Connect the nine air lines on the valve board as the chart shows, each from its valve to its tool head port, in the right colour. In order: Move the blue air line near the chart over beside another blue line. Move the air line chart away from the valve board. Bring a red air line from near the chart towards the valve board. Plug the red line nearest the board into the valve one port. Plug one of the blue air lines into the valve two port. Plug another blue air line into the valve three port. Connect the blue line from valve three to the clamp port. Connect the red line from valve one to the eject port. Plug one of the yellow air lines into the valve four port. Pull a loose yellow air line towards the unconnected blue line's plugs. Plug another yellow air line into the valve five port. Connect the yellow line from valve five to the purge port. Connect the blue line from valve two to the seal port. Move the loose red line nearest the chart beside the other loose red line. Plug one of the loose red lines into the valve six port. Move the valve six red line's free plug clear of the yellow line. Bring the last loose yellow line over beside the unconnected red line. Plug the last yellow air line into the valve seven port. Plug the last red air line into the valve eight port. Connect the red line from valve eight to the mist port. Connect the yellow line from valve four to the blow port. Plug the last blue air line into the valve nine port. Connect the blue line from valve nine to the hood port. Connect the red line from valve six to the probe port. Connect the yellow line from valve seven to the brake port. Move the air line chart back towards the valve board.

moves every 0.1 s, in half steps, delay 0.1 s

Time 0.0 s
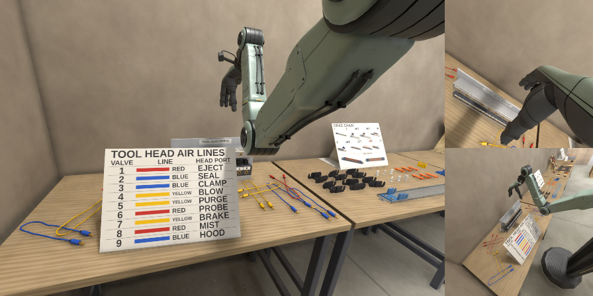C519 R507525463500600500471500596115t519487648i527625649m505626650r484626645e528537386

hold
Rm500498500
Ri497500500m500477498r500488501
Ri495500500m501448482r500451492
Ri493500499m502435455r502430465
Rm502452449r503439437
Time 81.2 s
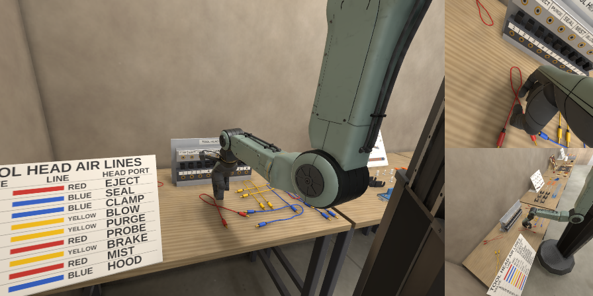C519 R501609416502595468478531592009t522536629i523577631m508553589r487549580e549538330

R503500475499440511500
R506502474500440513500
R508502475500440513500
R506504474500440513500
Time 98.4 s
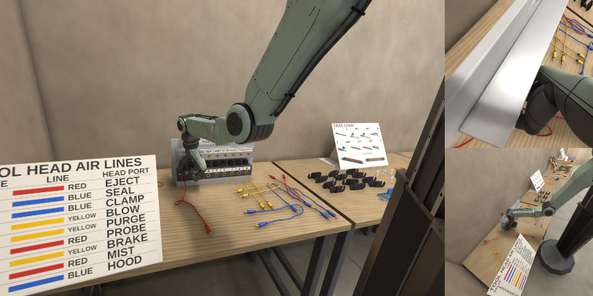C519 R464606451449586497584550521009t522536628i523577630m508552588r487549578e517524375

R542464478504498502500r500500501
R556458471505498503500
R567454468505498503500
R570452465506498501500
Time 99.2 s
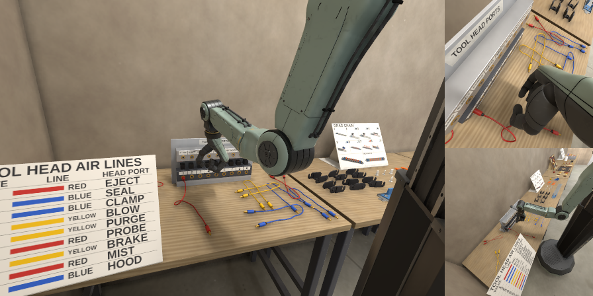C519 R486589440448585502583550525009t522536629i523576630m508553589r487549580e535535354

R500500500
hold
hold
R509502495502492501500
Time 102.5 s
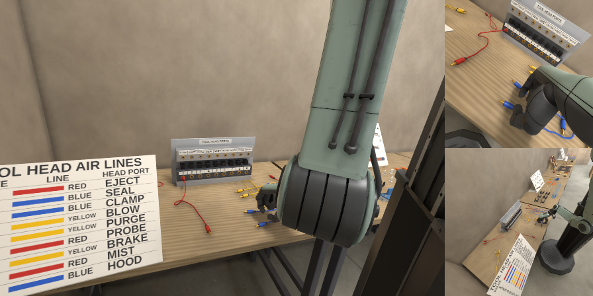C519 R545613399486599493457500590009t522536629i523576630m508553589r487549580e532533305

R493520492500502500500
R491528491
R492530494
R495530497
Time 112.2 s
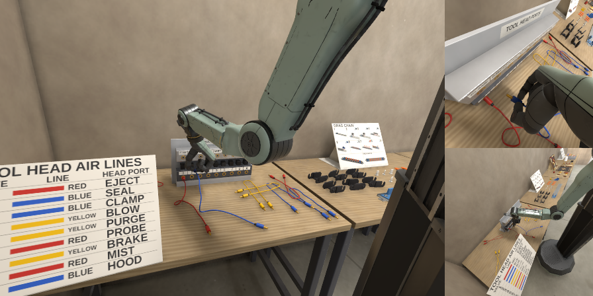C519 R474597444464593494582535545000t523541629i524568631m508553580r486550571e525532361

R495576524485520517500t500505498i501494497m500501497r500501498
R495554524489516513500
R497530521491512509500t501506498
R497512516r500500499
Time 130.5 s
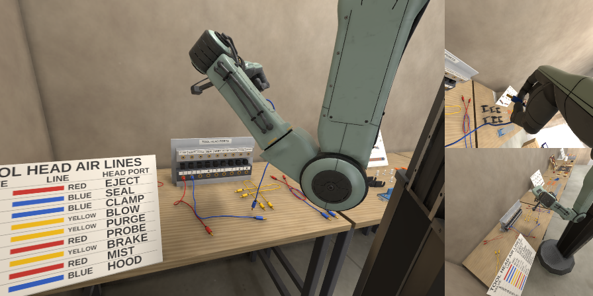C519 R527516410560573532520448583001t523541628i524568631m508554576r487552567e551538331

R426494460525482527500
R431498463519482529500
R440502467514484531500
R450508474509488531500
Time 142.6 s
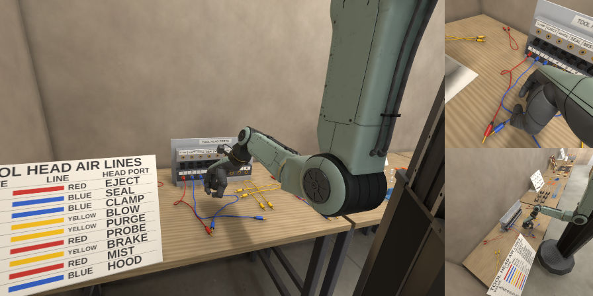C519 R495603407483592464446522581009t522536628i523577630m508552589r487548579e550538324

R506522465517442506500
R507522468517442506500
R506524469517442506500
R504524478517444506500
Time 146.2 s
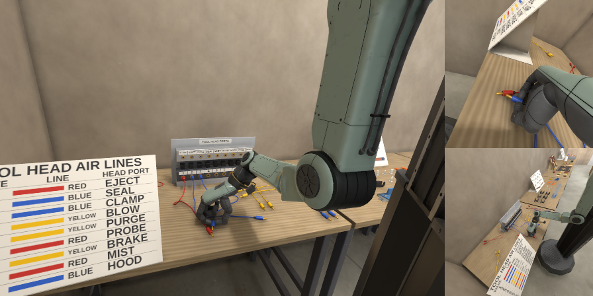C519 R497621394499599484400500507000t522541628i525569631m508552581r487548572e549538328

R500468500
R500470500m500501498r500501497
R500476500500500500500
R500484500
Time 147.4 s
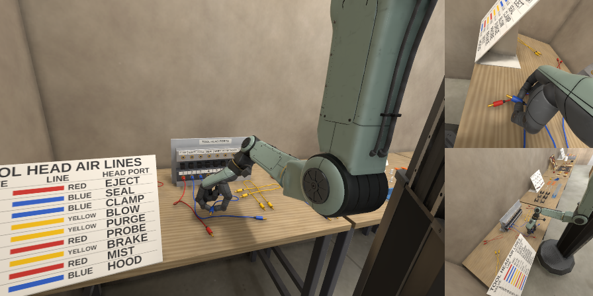C519 R496607397499598481404504526001t522542628i525569631m508554576r487552567e550537323

R481456540494552495500
R479456543493552492500
R478456545495552493500
R478458545495554496500
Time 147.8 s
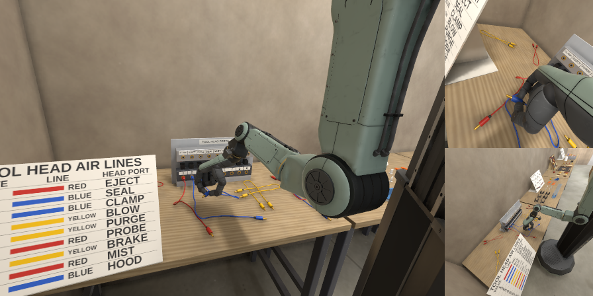C519 R491597406496597477422511561001t522542628i525569631m508554576r487552567e551537324

R478460545495554496500
R478460545495554496500
R477460544497554496500
R477460544497554496500
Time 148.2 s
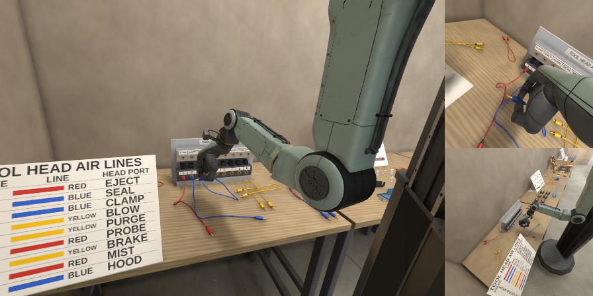C519 R486588416489596476454516587001t522542628i525569631m508554576r487552567e549538328

R477462542496554498500
R477462542498554499500
R478462541499552497500
R476462540500552496500
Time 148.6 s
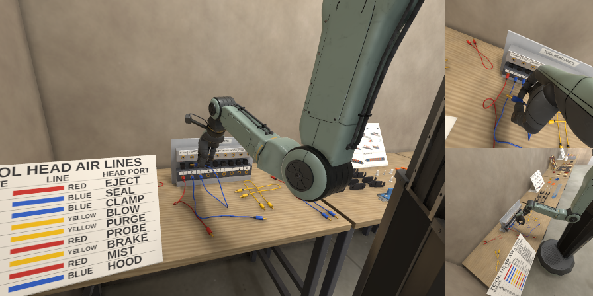C519 R481580426481596480494519598001t522542628i525569631m508554576r487552567e545538336

R476464540502554496500
R478466536501550498500
R481470531501544498500
R486476524501534498500
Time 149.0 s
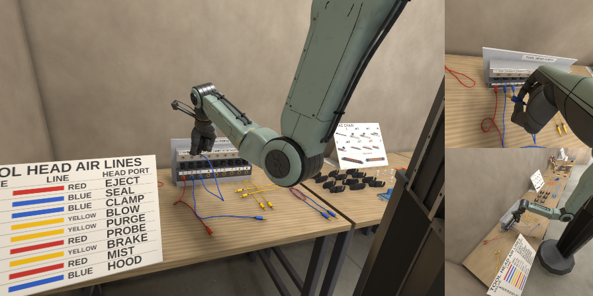C519 R476572435477597489532518593001t522542628i525569631m508554576r487552567e537537346

R490484515501524498500
R495492506
R497498501500502500500
R500498500500500500500
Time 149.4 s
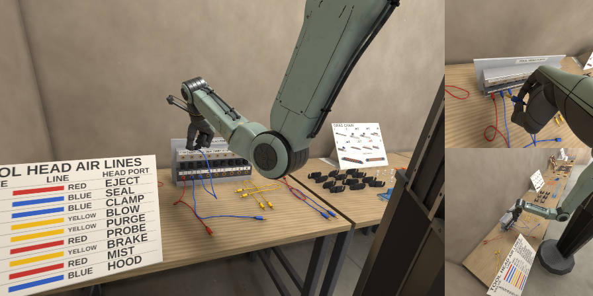C519 R474569438476597493546517587001t522542628i525569631m508554576r487552567e531535351

hold
hold
R496508505497508501500
R490514506496518503500
R485522508494528504500
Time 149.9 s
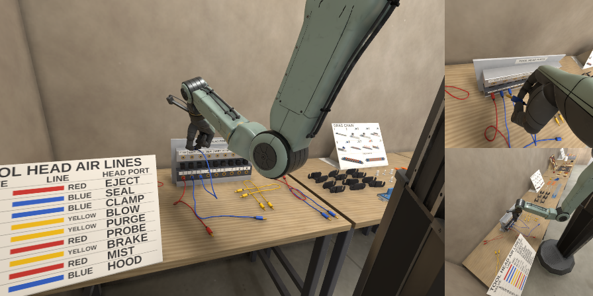C519 R474569438476597493548518586001t522542628i525569631m508554576r487552567e531535352

R481530511491536505500
R480534515491542505500
R480536515491546505500
R478536514491548505500t502506498
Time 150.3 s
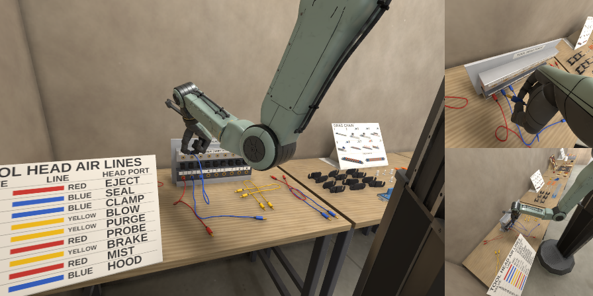C519 R470576441471595495568525569001t522542628i525569631m508554576r487552567e525533357

R478536514491548505500
R479532512491546505500
R481528513491544505500
R487520514494536504500
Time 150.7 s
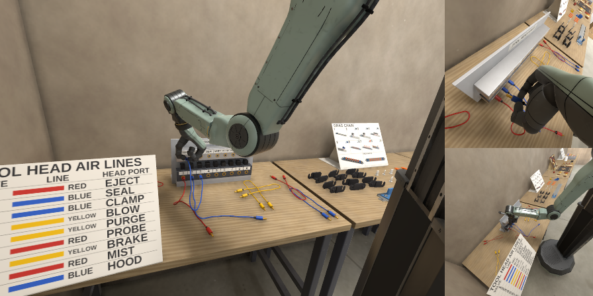C519 R465584444466594500587531538001t523542628i525569631m508554576r487552567e517528366

R492514512496524503500
R495506511497514501500
R497500510
R498498508
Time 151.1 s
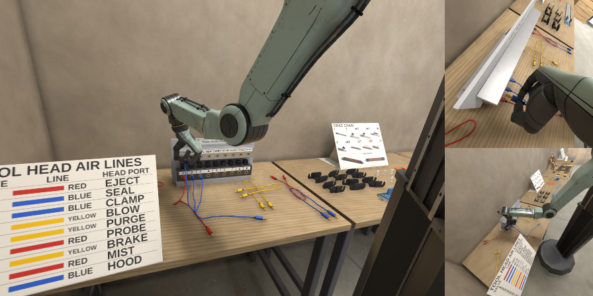C519 R462587447465594504592534518001t523542628i525569631m508554576r487552567e512524371

hold
hold
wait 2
R499500502501500503500
R498500504
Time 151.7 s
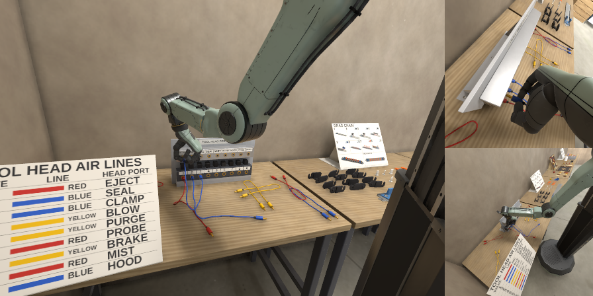C519 R462587448465594504592534517001t523542628i525569631m508554576r487552567e512524372

R499500506
R499500506
R499500506
R497498505
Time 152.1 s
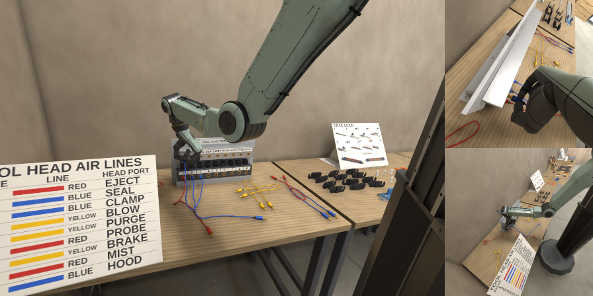C519 R462587449464593504592535517001t523542628i525569631m508554576r487552567e512523373

R498498504
R499500502
hold
hold
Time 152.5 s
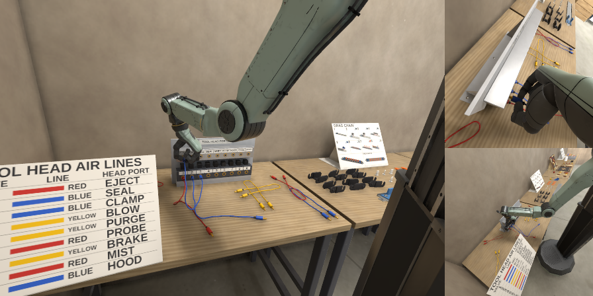C519 R461587450464593504592535518000t522542628i525569631m508554576r487552567e511523373

R498500504500498500500t501507497i501493497
R497500505502496501500t502514493i502487493m500500502r500499501
R497498507502494501500t503519489i504482489m500500501
R497498507
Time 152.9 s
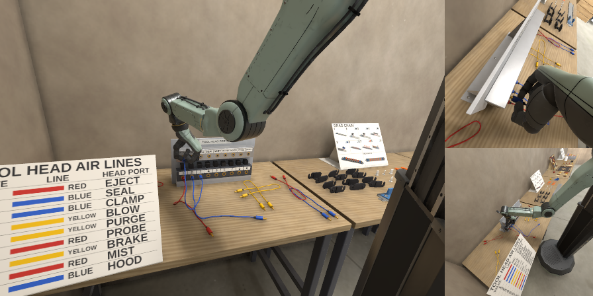C519 R461587450463593504592535520000t522543628i524569630m508554577r487551568e512523373

R496498509502496501500t504519490i504481489m500500499r500501500
R495500511502496501500r500501499
R493500510
R493498510
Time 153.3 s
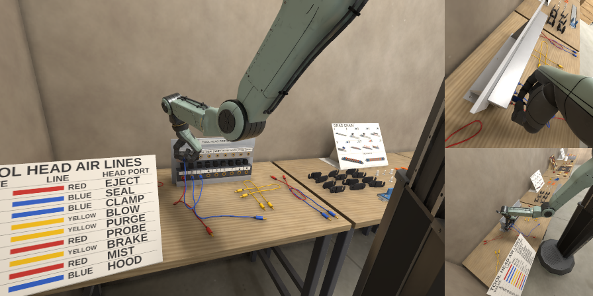C519 R461587451463593503591535522000t522544627i524569630m508554576r487552568e512523374

R493496510
R492498512
R491498514
R490498515
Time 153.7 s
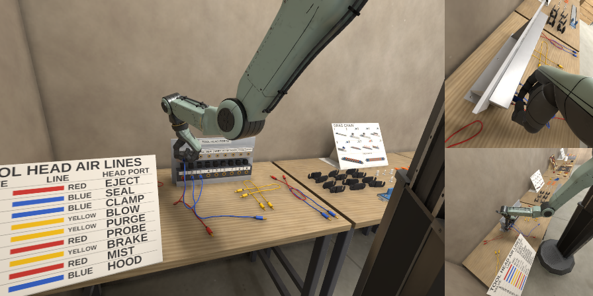C519 R460587452463593504591535522000t522544627i524569631m508554576r487552567e511522374

R490498517
R490498517
R491498514
R492498512
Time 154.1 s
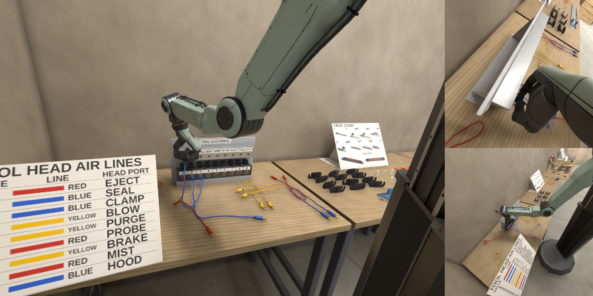C519 R460587453463593504591535522000t522544627i524569631m508554576r487552567e510521375

hold
hold
R497500505t502509496i502489495
R501500498t501500500i500499500
R501500498500498500500t500499500i500501500
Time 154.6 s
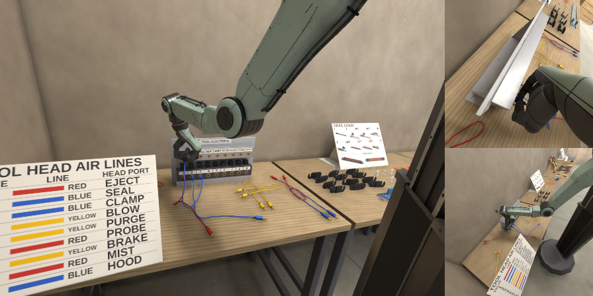C519 R460587453463593504591535522000t522544627i524569631m508554576r487552567e511522375

hold
Rt500500499i500500499
Rt500499499i500501499
Rt500495500i500505499m500500501r500500501
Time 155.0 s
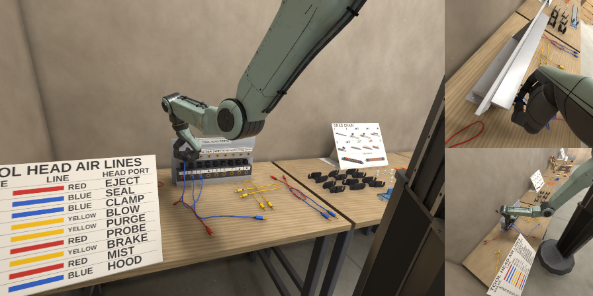C519 R460587453463593504591535523001t522542628i524571631m508554576r487552567e511522375

R501498498t500493501i499507499m500499506r500498505
R508486493i499505500m500500507r500497508
R515472487t500498501i499502500m500500507r500497508
R520462481i500499500m500500507r500499506
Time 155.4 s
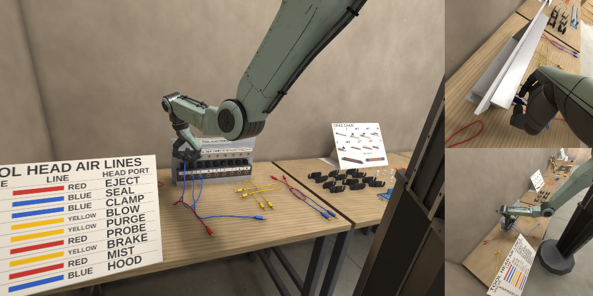C519 R461586452463593504591535523010t522536628i523577630m508553581r487550572e512523374

R522460473503498499500i500499500m500499506r500500504
R520464450504496500500r500500503
R517468428504496500500
R512478433504496500500
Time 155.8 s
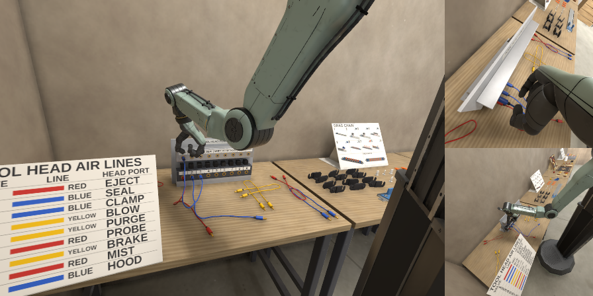C519 R465577445463593505590535525010t522536629i523577630m508552589r487549579e517527367

R507488448
R503496475500498500500
R501500494
hold
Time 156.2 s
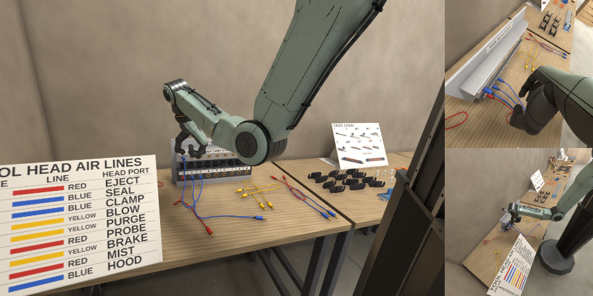C519 R468574434462592507590534528010t522536629i523577630m508552589r487548579e522532359

hold
R503502495501490503500
R508504488501478503500
R513506482501464503500
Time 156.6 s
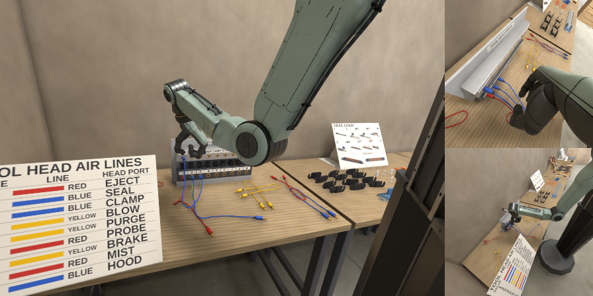C519 R468574434462592506588535531010t522536629i523577630m508552589r487548579e523532358

R518508477503452504500
R520510472502446505500
R521510470502442505500
R521512470505442504500
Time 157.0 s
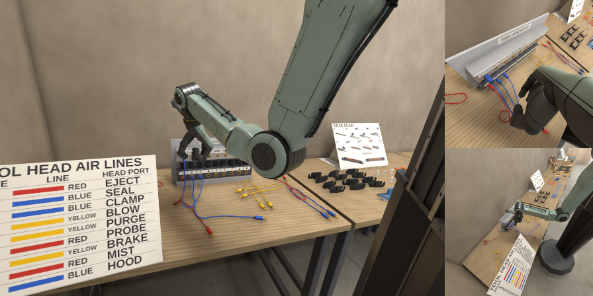C519 R471576428459591493572537559010t522536629i523577630m508552589r487548579e531535350

R519512469505442504500
R517512468505440504500
R519512469505442504500
R520512467506442505500
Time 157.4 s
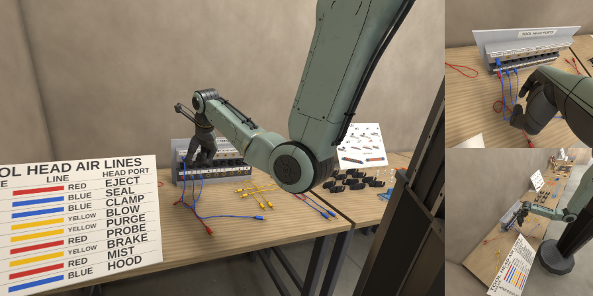C519 R475578421464590477537536586010t522536629i523577630m508552589r487548579e541538341

R519512465506442505500
R517514464506442505500
R516514466506442505500
R516518466506442505500
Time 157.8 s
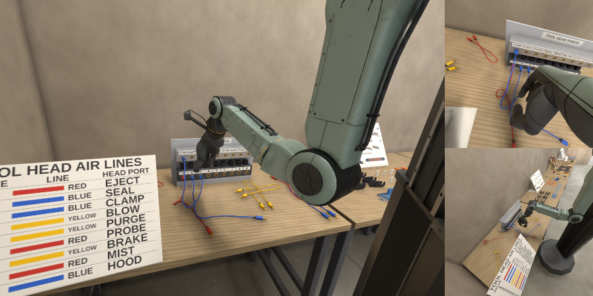C519 R480581413473591467494532594010t522536629i523577630m508552589r487548579e548538332

R516520466508442506500
R516524466509442504500
R516524468509442504500
R516526468508442506500
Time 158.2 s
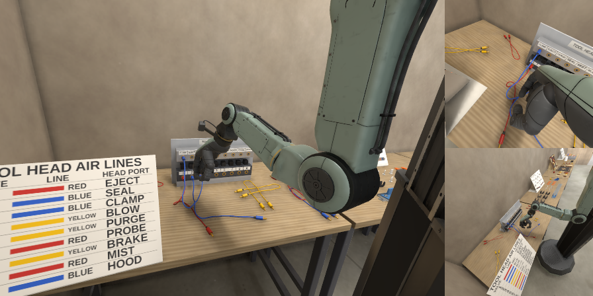C519 R484586405486592464452526584010t522536629i523577630m508552589r487548579e550538327

R515530469507442508500
R514532471507442508500
R514534471510442507500
R511534472510442507500
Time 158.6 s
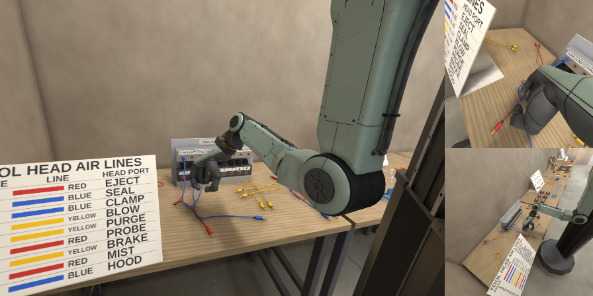C519 R488592398497594466418517555010t522536629i523577630m508552589r487548579e550538325

R510536474507442508500
R510538478507440508500
R509540482508442511500
R508540484508442511500
